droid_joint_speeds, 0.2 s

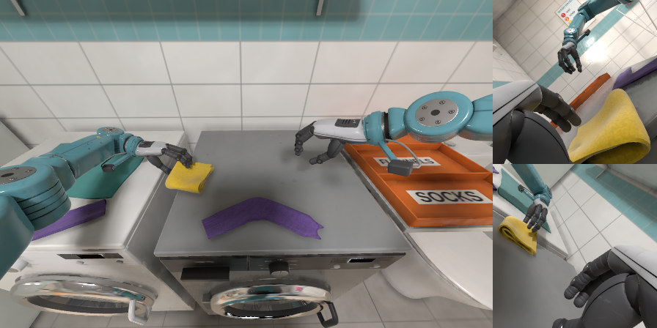R joints 157 51 -147 117 -32 11 138, 547 -156 138, 28 26 -92, 51 78 37, 26, tips 15 26 124, 21 67 125, 4 68 125. L joints 94 30 -96 25 -11 97 75, 614 219 32, -6 -61 -79, 7 78 -62, 63, tips 15 -6 124, 21 -82 125, 4 -86 125. Torso joints 183. Base. Head 0 40. Camera 209 0 394, 76 0 -65, 0 -100 0

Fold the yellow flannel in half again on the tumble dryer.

[0.00, 0.00, 0.00, 0.00, 0.00, 0.00, 0.00, 0.72, 0.000, 0.000, 0.000, 0.000, 0.000, 0.000, 0.000, 0.000, 0.000, -0.04, -0.17, 0.01, -0.43, 0.00, 0.25, -0.07, 0.43, 0.000, -0.011, 0.000, 0.000, 0.013, 0.000, 0.000, 0.015, 0.000, 0.000, 0.000, 0.000, 0.00, 0.00, 0.00]
